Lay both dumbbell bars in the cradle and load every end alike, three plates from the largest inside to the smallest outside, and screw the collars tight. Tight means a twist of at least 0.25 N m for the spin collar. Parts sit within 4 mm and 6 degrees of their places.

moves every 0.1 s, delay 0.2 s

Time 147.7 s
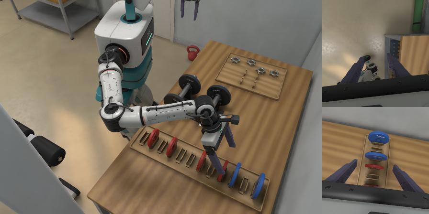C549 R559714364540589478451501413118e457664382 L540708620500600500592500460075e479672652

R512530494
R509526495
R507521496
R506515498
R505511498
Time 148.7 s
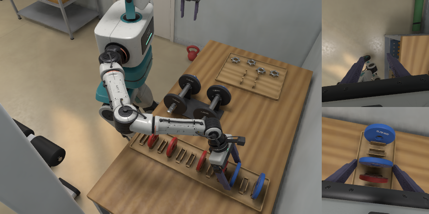C549 R567735360541589478451501413118e465670384 L540708620500600500592500460075e479672652

R500499500500500500460
R500499500500500500460
R500500500500500500460
hold
R500500500500500500460
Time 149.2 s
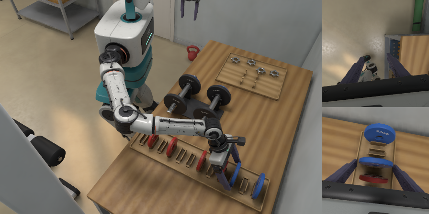C549 R567735360541589477451500413102e465670384 L540708620500600500592500460075e479672652

R500500500500500500490
R500500500500500500490
R500500500500500500490
hold
hold
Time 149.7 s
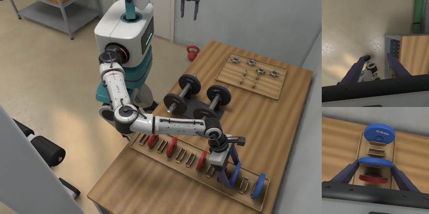C549 R567735360540589477450500413103e465670384 L540708620500600500592500460075e479672652

hold
hold
R500492500
R500483500
R501471500
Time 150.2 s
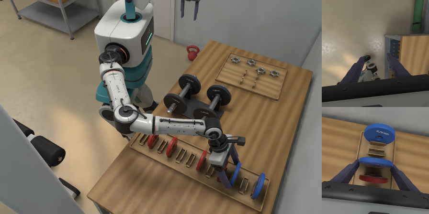C549 R567735360540589477451500413103e465670384 L540708620500600500592500460075e479672652

R501464501e499488500
R500461501e499486500 Le501503500
R500461500e500487501
R500463500e500490502
R498465502500499499500e499490501 Le500498500
